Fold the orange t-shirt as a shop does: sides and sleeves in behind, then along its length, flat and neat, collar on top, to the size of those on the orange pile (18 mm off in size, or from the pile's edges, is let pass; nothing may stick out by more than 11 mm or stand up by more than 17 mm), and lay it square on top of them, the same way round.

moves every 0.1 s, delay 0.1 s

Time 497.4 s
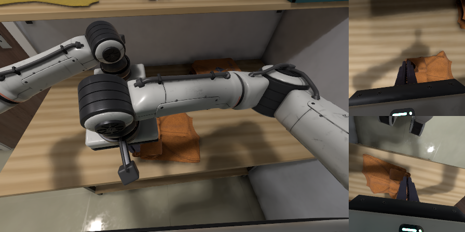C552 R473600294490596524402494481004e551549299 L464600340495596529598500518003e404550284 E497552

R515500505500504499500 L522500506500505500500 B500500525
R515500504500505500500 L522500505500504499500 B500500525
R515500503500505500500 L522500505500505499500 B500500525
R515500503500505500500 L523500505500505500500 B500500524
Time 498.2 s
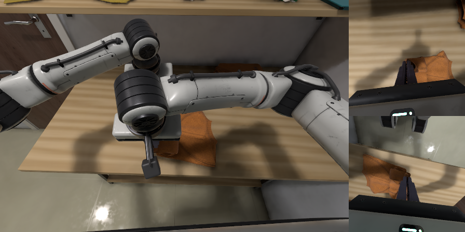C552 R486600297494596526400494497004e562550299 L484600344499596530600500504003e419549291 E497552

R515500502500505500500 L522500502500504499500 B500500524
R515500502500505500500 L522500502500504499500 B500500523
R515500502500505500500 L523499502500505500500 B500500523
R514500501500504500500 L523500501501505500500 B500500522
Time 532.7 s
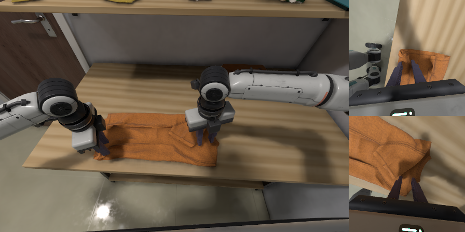C552 R529620310509600502597491523032e596548292 L441620304497600508467492594032e380561258 E497552

R499508501 L500507500
R499508501 L500507500
R499507502 L500507501
R499506502 L500507501
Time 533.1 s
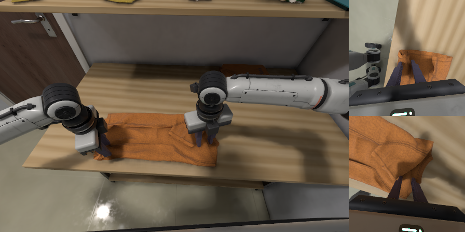C552 R529624311509600502597491523032e596550292 L441623304497600508467492594032e381562257 E497552

R499505501 L500505501501500500500
R499505500 L500504500
hold
hold
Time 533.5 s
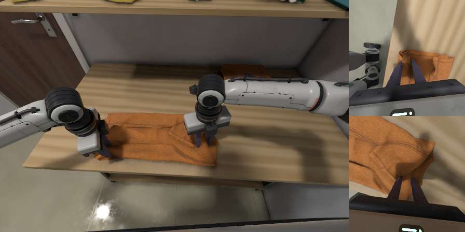C552 R528626311509600502597491523032e595551292 L441626305497600509467491594032e381563257 E497552

hold
R500501500500500500494 L500500500500500500494
R499501500 L500500499
R498501499500500500490 L500500498500500500490
R498501499 L501500498
R498500499500500500495 L501500498500500500495
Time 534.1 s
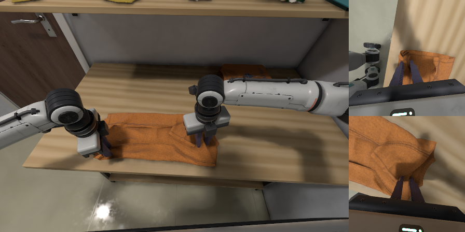C552 R528626311508600502597491523022e595551292 L441626304497600509467491594022e381563257 E497552

R498500499 L501501497
R498500499500500500496 L501500497500500500496
R497500499 L501500498
R497500500500500500496 L501500498500500500496
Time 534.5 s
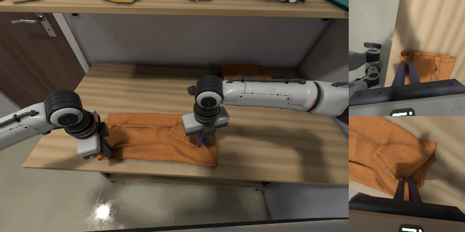C552 R527626311508600502597492523013e594551292 L442626303497600509467491594013e380563256 E497552

R497500500 L501500497
R497500499500500500497 L501500497499500500497
R497500499 L500500497
R498500500500500500504 L500500498500500500504
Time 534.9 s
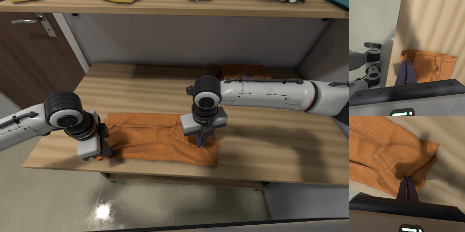C552 R525626311508600502597492523003e593551293 L442626302497600509467491594003e380563256 E497552

R499500500
hold
R500500500500500500495 L500500500500500500495
hold
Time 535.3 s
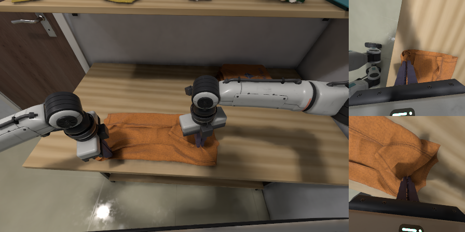C552 R525626311508600502597491523005e592551293 L442626301497600509467491594004e380563256 E497552

hold
hold
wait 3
R500499499499500501500 L500497499499501500500
R501497498498500502500 L501494498498502499500
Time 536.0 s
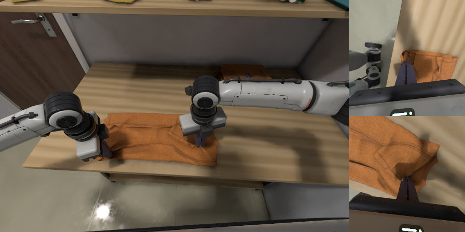C552 R525626311508600502597491523003e592551293 L442626301497600509467491594003e380563256 E497552

R501495496497500502500 L501492497497502499500
R501494495497500503500 L500491496497502499500
R501493494497500503500 L500491495496503499500
R502493492497500503500e508495497 L500492495495504499500
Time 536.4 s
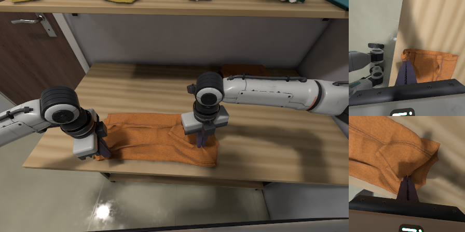C552 R525624309505600499597495523003e595551292 L442622300499600505470495595003e380562256 E497552

R502493490497500502500 L499494494495504499500
R502493489496500501500 L499496493494504498500
R502492487496500501500 L499497492493504498500
R502491485496500500500 L499497491492505499500
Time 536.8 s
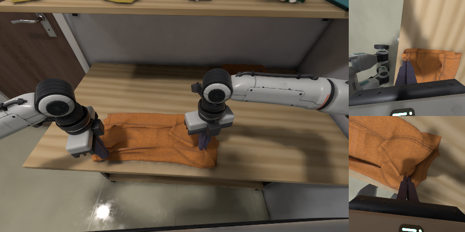C552 R526621305502600494597500523003e598549291 L442620297501600497476503597003e380561257 E497552

R502492482496500499500 L500497490492505499500
R501492482497500499500 L500498490491505498500
R501492483497500499500 L500499490491505498500
R500493484497500499500 L500501491491504499500
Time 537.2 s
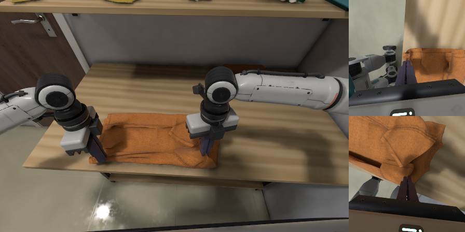C552 R527617298502599489597500523003e599548291 L442619293502599485483515597003e380560258 E497552

R500493485497500500500 L500502491491504499500
R500493486497500500500 L500503492492504499500
R500494487 L500503493493503499500e503498505
R499495489498500499500 L500504493493502499500e503496506
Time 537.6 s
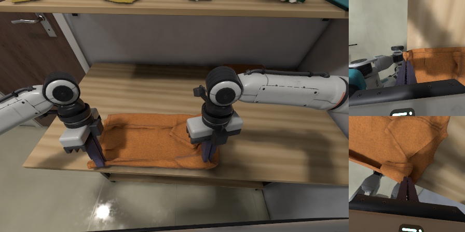C552 R527614291503599485597500523003e599548290 L442619289503596472489528595003e382562260 E497552

R499496490 L500504495494502499500e502496505
R500497492498500500500 L500504496495502500500e501497504
R500498495 L500502497
L500500499499501500500
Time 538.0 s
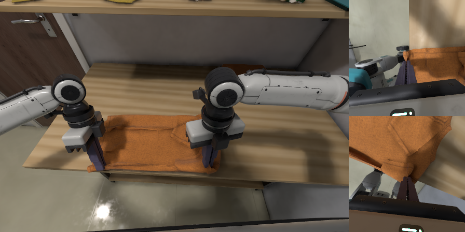C552 R527612287504598483597500523003e599548291 L442621287503593463493537593003e383560262 E497552

hold
hold
hold
R500495503502500501500 L500498501
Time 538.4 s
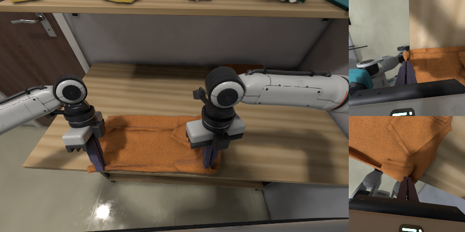C552 R527612286504598482597500523003e599547291 L442621287503593462493538592003e383560263 E497552

R499490505504499501500 L500497503501500500500
R499488507504498501500 L500495504501501500500
R498488508504498501500 L500495504e500492504
R498488509504498501500 L500495505501501500500e499490504
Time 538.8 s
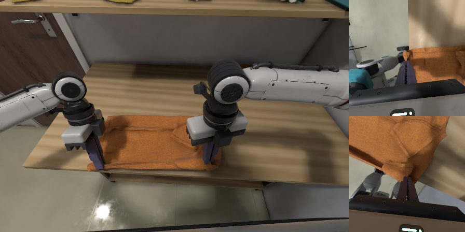C552 R526608289503599488597500525003e599546291 L442619288502593463494537593003e384559263 E497552

R498488510505498502500 L500495506e500492504
R498489512506498502500 L500495507501501500500e501495504
R498491514506498502500 L500495508501501500500
R498494515507498502500 L500496508501501500500
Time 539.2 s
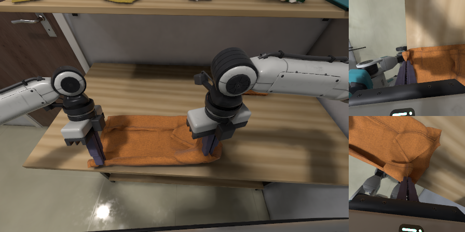C552 R525603293501600496596500528003e600542291 L442617291502594465495535594003e384556265 E497552

R498497517508497502500 L501497509501501500500
R498500520509496503500 L501498510501501500500
R498502522510496504500e506496496 L500498511500501500500
R498503523510497504500e509498495 L501498511500501500500
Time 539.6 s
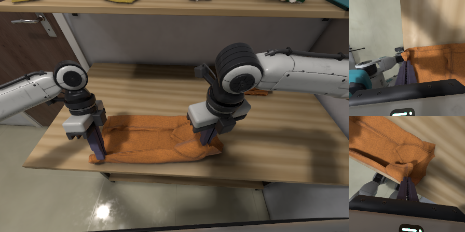C552 R524602301497600508595500532003e601541291 L442616295501594466496534594003e385555267 E497552

R498503524510496504500 L501499512500501500500e505493508
R498504523510496503500 L500500512500501500500e505492508
R498506521509497503500 L500500512500501500500e506494508
R498509519508497503500 L500502512499502500500e507497508
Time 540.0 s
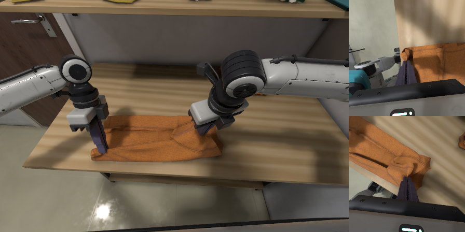C552 R523604312491597522593500537003e604541289 L442616300501594465498535594003e387553270 E497552

R499511517507496503500 L500504512499502500500e508499508
R499513516506496503500 L501505511499502500500
R499514514505497503500 L500506511499501500500
R499513512503498502500 L500506509499501500500
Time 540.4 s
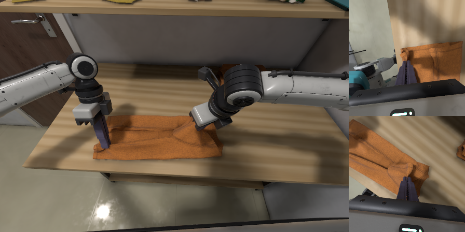C552 R523609319486594531591500542003e607545286 L442617305500593464500536593003e391553274 E497552

R499513510501498501500 L500506507499501500500
R499513507499498499500 L500506505499501500500
R500513505497499498500 L500506504498500500500
R500511505496500498500 L500506504
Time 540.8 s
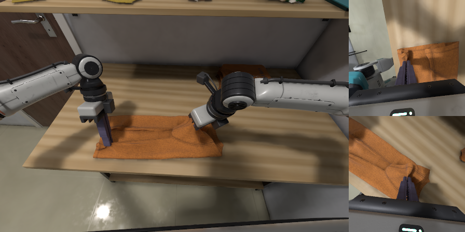C552 R522615323485594531589500545003e606548286 L442620308500592462501538592003e394554276 E497552

R499510504497499499500 L500506503499500500500
R500509503498499499500 L500506502
R500508502498500499500 L500505501499500500500
R499505501498500499500 L500503501
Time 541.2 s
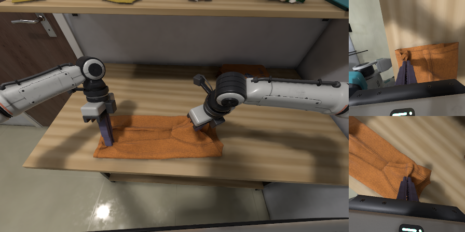C552 R523619325487596526589500545003e604549287 L442623309500592460501540592003e396555277 E497552

R500502500
hold
hold
R500501500494499503500 L500501500501501500500
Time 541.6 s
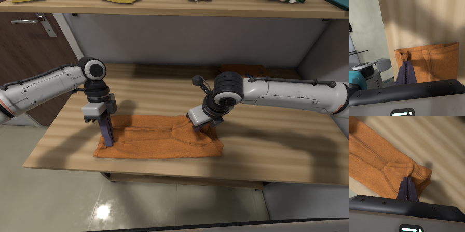C552 R522620325487596525589500545003e603549288 L442623310500592460501540592003e396555278 E497552

R500503500488499505517 L500501500501501500517
R500503500486499506500 L500501500502500500500
R499502499487499506500 L500501501502500500500
R499500500492499504500
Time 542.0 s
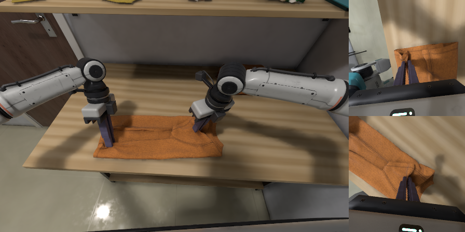C552 R522621325480598509588514545016e604550287 L442624310499593462501538592019e396555277 E497552

hold
R502500501 L499500501502498500500
R505500502499500500500 L497500502503496500500
R506500503498500500500 L496500503504495500500
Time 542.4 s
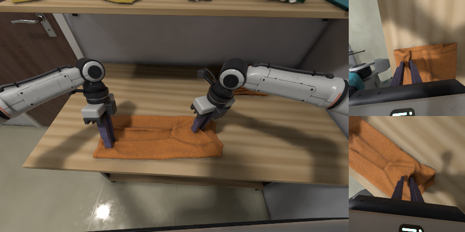C552 R523621325478597504587518545020e604550287 L442624310500593464500536593020e395555276 E497552

R506501503497500500500 L496500504504494501500
R506501503497499500500 L496500504505494501500
R507500503497499500500 L495501505505494500500
R507500503 L494501505505494500500
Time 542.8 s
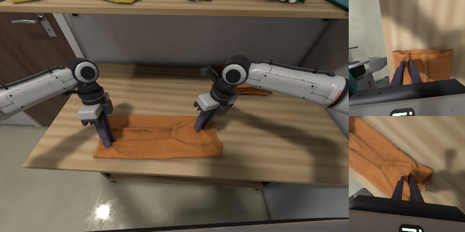C552 R526621326478597499587520545020e604550287 L440624312502596471491529595020e392555274 E497552

R506500504498500499500 L494500505505494500500
R507500504497500498500 L494500505504495500500
R507499505497499497500 L493501507504496501500
R507499505498499497500 L492501507504497501500
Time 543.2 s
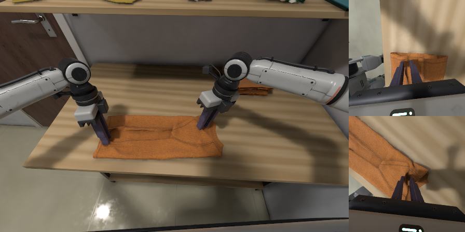C552 R529621328480598495587520545020e604550287 L437624314504597478483523596020e388554271 E497552

R508499504498500497500 L491500508504497501500
R508498503499500497500 L491500508503497501500
R508497501499501496500 L491499508503497501500
R509495500500503496500e501493501 L491499508504498501500
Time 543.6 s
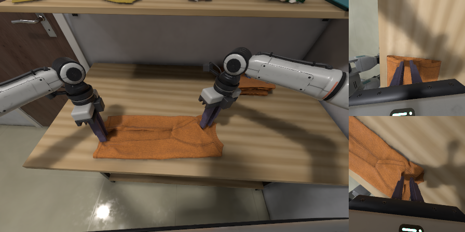C552 R532620329484598493588517545020e602549288 L434624318503598483478517596020e386554269 E497552

R510492500502504496500e505490499 L490499507504500500500
R511490499502504496500 L490497506504502500500
R511490498502505496514 L490494506504503501514
R510490498502505496500 L490492506504504501500
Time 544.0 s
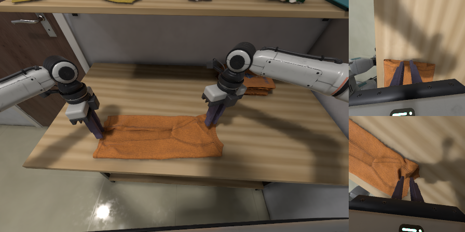C552 R537617329490599496591511540020e604546288 L429623321503599489479511597020e384553267 E497552

R511490497501505496500 L490491505504504501500
R512491495500506497500 L491491504504505501500
R512492494500507498500 L492491503503506501500
R512493492500507498500 L494490503502506500500
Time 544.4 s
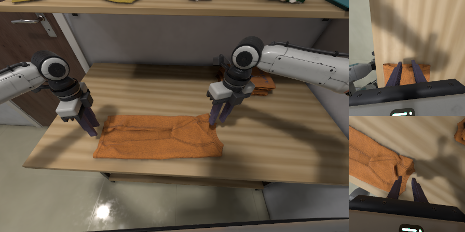C552 R541613327495600498595506531034e607543287 L425619323501600495486505599034e382551265 E497552

R512493490501506498500 L494489502502506500500
R512493489501506498500 L495488502502506500500
R512494489500506498500 L496488502502506500500
R511495489500506498500 L496488501502506500500
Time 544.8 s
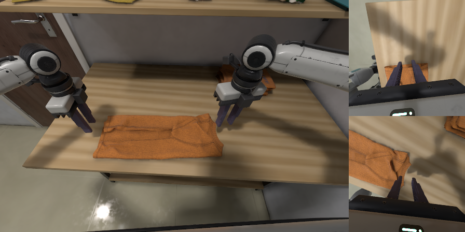C552 R547610323497600500598503522034e611541283 L423614324500600498495502600034e380549263 E497552

R510495490500505498500 L496490501502506501500
R506497494 L498494500
R502499498 L500498500500501500500
hold
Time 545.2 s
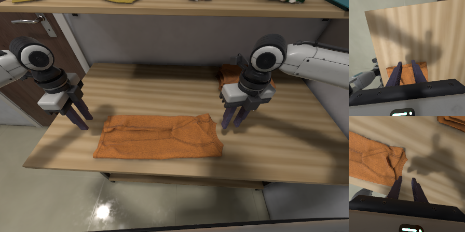C552 R550608320499600500599501516034e615540280 L422610324499600500502500600034e379547262 E497552

hold
B500500501
B500500510
B500500525
R499500500 L498500500 B500500542
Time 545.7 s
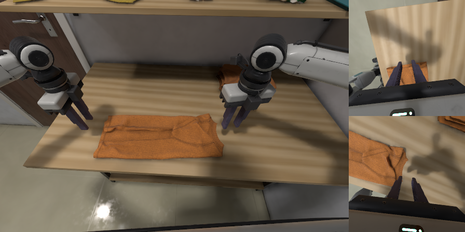C552 R550608320499600500599501516034e614540280 L422610324500600500502500600034e379547262 E497552

B500500555
R499500500 L499500499 B500500563
B500500565
B500500560
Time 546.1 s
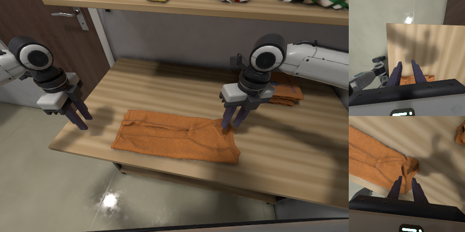C552 R550608320499600500599501516034e614540280 L421610324500600500502500600034e379547262 E497552

B500500550
B500500536
B500500519
R501500500 L501500501
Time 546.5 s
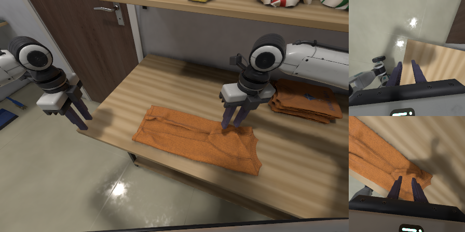C552 R550608320500600500599500516034e615540281 L421610324500600500502500600034e379547262 E497552

hold
R501500500
L500500500
hold
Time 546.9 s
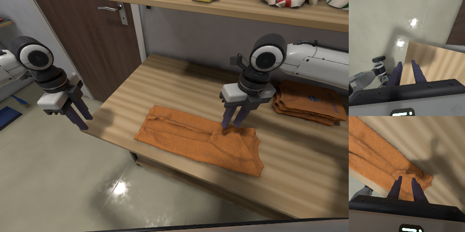C552 R550608320500600500599500516034e615540280 L421610324500600500502500600034e379547262 E497552

hold
hold
Le499491501
Le498480502
Le498476502
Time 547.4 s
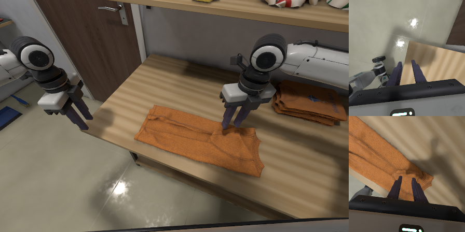C552 R550608320500600500599500516034e615540280 L422611324500600500502500600034e379546262 E497552

Le498479500
Le500480502
Re500500500 Le501479502
Le502479502
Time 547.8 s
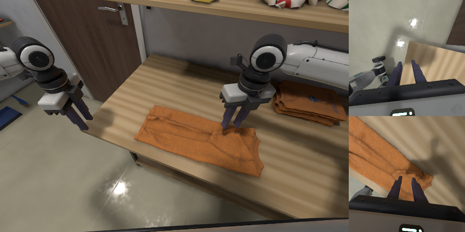C552 R550608320499600500599500516034e615540280 L422611324500600500502500600034e378536263 E497552

Le502478501
Le504479503
Le505478503
Le506477503
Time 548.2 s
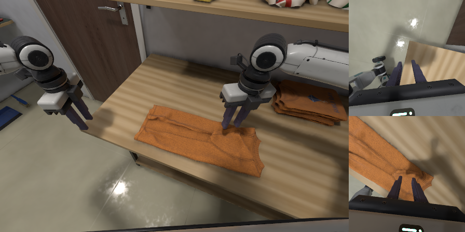C552 R550608320500600500599500516034e615540280 L422610324500600500502500600034e379527264 E497552

Le508478504
Le509477504
R498499500500500500508 L502499501500501500508e510480505
R492499498500501500500 L507499505500505500500e511488508
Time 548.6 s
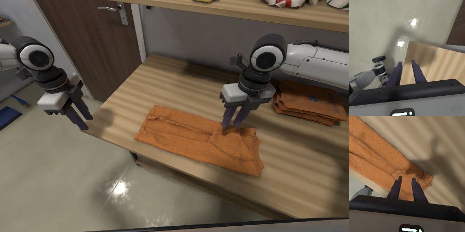C552 R550608320500600500599500516034e615540280 L422611324500600500502500600034e383517266 E497552

R486499497501503500500 L512498509500509500500e511496511
R483498496501503500500 L514497511500511500500e511500512
R482498496500503500500 L515498510500511500500e512499512
R481498496500503500500 L515498511500511500500e512501512
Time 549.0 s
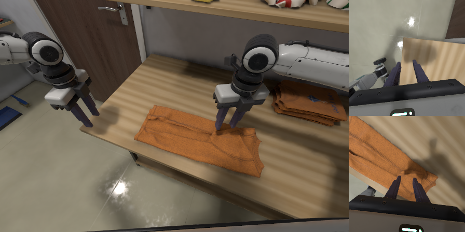C552 R544607318500600501599500513042e612540283 L427610328500600500515500599042e387513270 E497552

R481498496501504500500 L515498512501512500500e511502511
R480499496501504500500 L516498511501512500500e512501511
R480499496501503500500 L516498511500513500500
R479499496501503500500 L516499511500513500500
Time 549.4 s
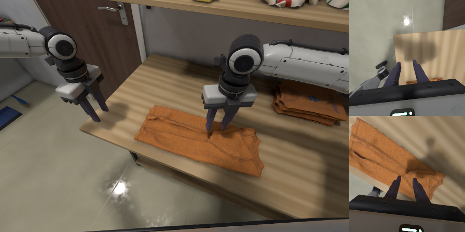C552 R535607317500600502600500507042e606541287 L434608333499600500533500594042e393514275 E497552

R479499497501504501500 L517499512501513500500
R478499497500504501500 L517498512501514500500
R478500497500504500500 L517498511500514500500
R477500498501504500500 L517499511500514500500
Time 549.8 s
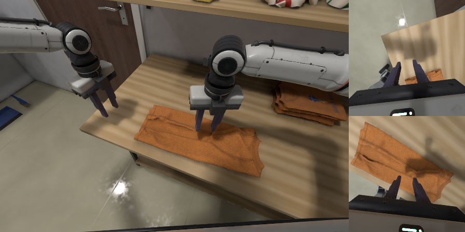C552 R526606315500600503600500501042e599541291 L441608338499600501552500585042e399515280 E497552

R477500498501504500500 L517500511501515500500
R477499498501504500500 L516499510501515500500e515500509
R477500499501505500500 L516499509500515500500
R477500500501505500500 L516499509500515500500
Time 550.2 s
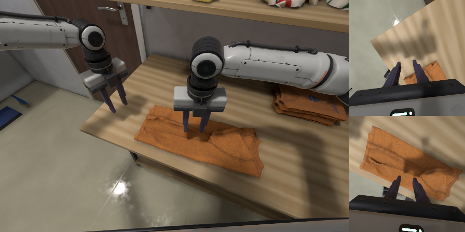C552 R516606314501600504600499495042e590542296 L448608342499600501570500571042e405517284 E497552

R476500500501504500500 L516500509501515500500
R475500501501504500500 L516500509501515500500
R475500502501504500500e476498506 L516501507501516499500
R474501502500504499500e472496506 L517501507501516499500
